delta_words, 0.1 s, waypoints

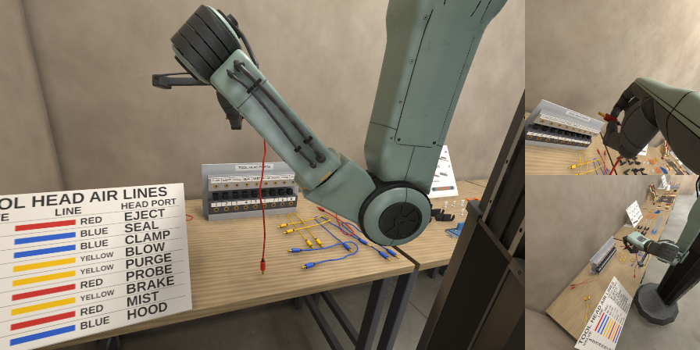R -46 60 573, 14 80 58, 11 -59 80, 1, tips 22 41 128, 24 68 131, 8 54 76, -14 52 67. Base. Camera 491, 2 32 95, 100 -6 0

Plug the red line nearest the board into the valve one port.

R left 18 down 14 near 9 tipnear 1 cw 1 tipleft 12 close 1t501504497i501495497m500500500r500499501
